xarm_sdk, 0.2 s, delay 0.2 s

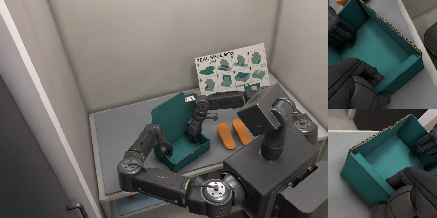R 523 -89 39, 5 -24 -97, -13 96 -24, 4, tips 14 31 104, 20 48 105, 3 47 102, -11 45 102, -23 47 91. L 510 133 55, -1 37 -93, -5 93 37, 6, tips 13 -35 102, 19 -53 104, 4 -55 104, -10 -54 101, -23 -53 92. Base. Camera -301 579 1203, 64 -38 -67, -57 -81 -9
right.set_servo_cartesian([522.7, -88.5, 38.9, -165.9, 1.0, -172.3])
right.set_gripper_position(40)
right.move_thumb(14.2, 31.0, 103.9)
right.move_index(20.1, 47.7, 104.5)
right.move_middle(3.2, 47.1, 102.5)
right.move_ring(-11.0, 45.1, 101.8)
right.move_little(-22.7, 47.4, 91.1)
left.set_servo_cartesian([510.3, 133.2, 55.4, 158.0, 0.6, -177.0])
left.set_gripper_position(64)
left.move_thumb(13.2, -35.3, 102.1)
left.move_index(18.5, -53.4, 104.0)
left.move_middle(4.1, -54.7, 103.6)
left.move_ring(-10.3, -54.0, 101.3)
left.move_little(-23.2, -52.7, 91.7)
base.move(0.0, 0.0, 0.0)

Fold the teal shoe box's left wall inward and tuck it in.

right.set_servo_cartesian([523.3, -90.7, 29.9, -165.3, 0.6, -172.4])
right.set_gripper_position(0)
right.move_thumb(17.6, 64.0, 85.1)
right.move_index(16.6, 31.2, 97.1)
right.move_middle(3.6, 42.7, 100.9)
right.move_ring(-10.3, 41.0, 100.3)
left.set_servo_cartesian([511.1, 131.5, 45.6, 164.9, 0.3, -177.0])
left.set_gripper_position(0)
left.move_thumb(15.4, -58.2, 88.7)
left.move_index(17.3, -38.6, 98.8)
left.move_middle(4.1, -45.8, 101.2)
left.move_ring(-10.2, -51.3, 100.3)
left.move_little(-23.1, -53.1, 91.7)
